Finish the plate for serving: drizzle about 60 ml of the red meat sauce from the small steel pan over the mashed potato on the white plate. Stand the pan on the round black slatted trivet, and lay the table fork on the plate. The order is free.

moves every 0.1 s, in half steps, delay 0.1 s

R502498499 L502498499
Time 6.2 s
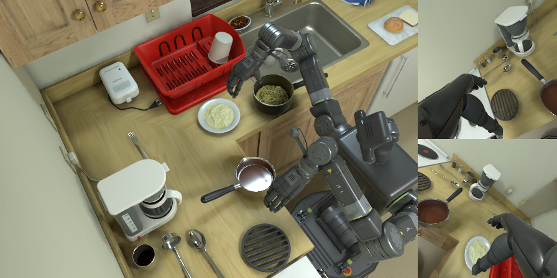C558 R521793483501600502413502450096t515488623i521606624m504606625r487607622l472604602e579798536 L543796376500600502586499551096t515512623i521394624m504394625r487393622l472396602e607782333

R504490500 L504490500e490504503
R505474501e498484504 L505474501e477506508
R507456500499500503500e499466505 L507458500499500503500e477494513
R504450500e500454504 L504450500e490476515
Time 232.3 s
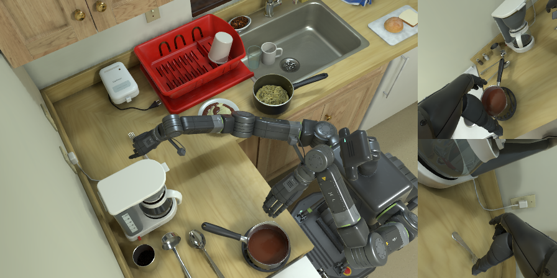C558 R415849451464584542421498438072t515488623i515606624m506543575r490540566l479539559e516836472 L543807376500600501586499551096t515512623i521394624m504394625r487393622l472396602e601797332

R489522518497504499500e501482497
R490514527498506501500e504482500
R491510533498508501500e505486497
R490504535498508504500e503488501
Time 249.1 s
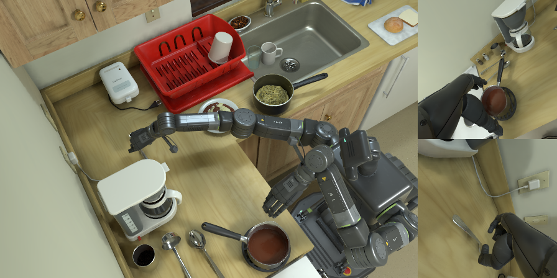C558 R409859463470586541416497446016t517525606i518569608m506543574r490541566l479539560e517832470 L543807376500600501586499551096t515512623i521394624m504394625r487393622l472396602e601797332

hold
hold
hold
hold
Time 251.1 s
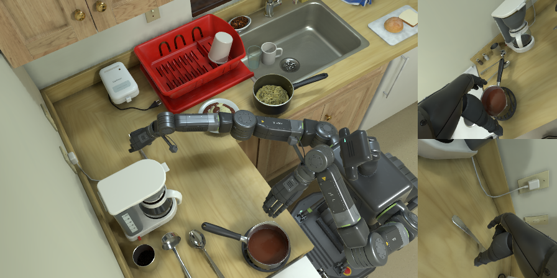C558 R409859463471586541416497446048t515504626i515590625m506543574r490541566l479539560e517832467 L543807376500600501586499551096t515512623i521394624m504394625r487393622l472396602e601797332

Rt500507499i500487500
Rt500510500i500487500
Rt500511500i500488500
Rt500511500i500489500
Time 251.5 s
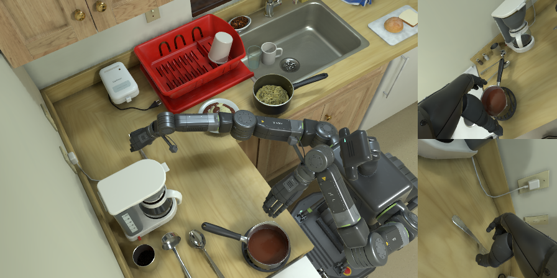C558 R409859463471586541416497446033t515511625i515575625m506543574r490541566l479539560e517832467 L543807376500600501586499551096t515512623i521394624m504394625r487393622l472396602e601797332

Rt500509500i500495500
Rt500509500i500496500
Rt500501499i500496499
Rt501512497i502484496m500500498r500500498l500501498
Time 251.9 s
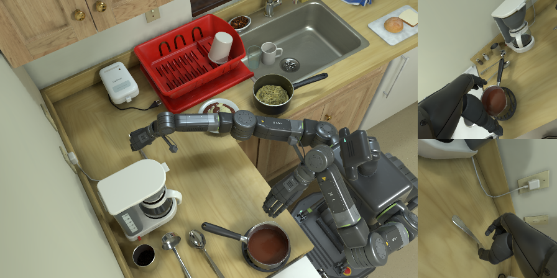C558 R409859463471586541416497447020t515521625i515568625m506543574r490541566l479539560e517832467 L543807376500600501586499551096t515512623i521394624m504394625r487393622l472396602e601797332

Rt500503500i500499500m499500500r500499500l500500499
Rt500503501m500500501
Rt500499501i499504501m500500501r500500501l500500501
Ri499504501
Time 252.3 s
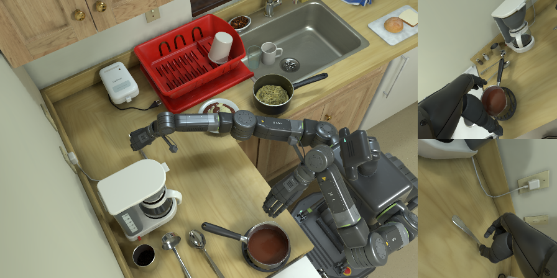C558 R409859463471586541416497447012t515526624i516564625m506544574r490540566l479539559e517832467 L543807376500600501586499551096t515512623i521394624m504394625r487393622l472396602e601797332

Rt500501500
R508498498
R508500498i500501500
hold
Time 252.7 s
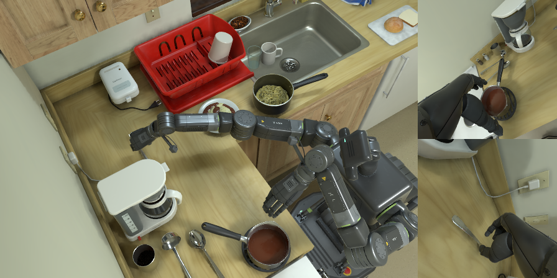C558 R409859463471586541416497447013t515527624i515566626m506544574r490540566l478539560e517832469 L543807376500600501586499551096t515512623i521394624m504394625r487393622l472396602e601797332

R505502497
R505504497
R507504496
R506502499501502502500
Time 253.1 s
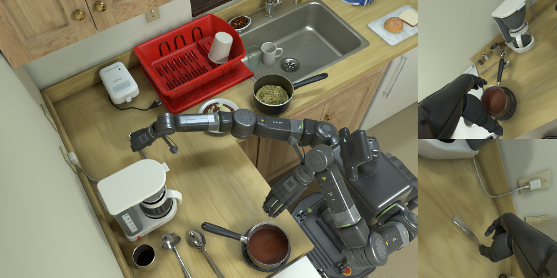C558 R409860463471586541416497446012t515527624i515566625m506544574r490540566l478539560e517833470 L543807376500600501586499551096t515512623i521394624m504394625r487393622l472396602e601797332

R507502500
R506502499502502499500
R507504496
R506502494
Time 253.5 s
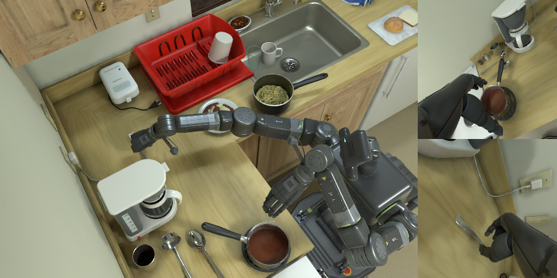C558 R410862463472586542415498448012t515527624i515566625m506544574r490540566l478539560e517833471 L543807376500600501586499551096t515512623i521394624m504394625r487393622l472396602e601797332

R506504499
R506502499
R508504498500502500500
R507502496
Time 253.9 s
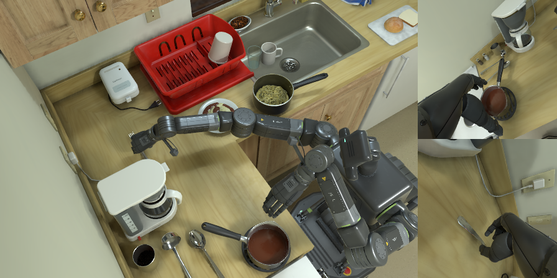C558 R410863462472586542415498448012t515527624i515566625m506544574r490540566l478539560e517834472 L543807376500600501586499551096t515512623i521394624m504394625r487393622l472396602e601797332

R507504496
R505502497
R506502499501502502500
R506502499
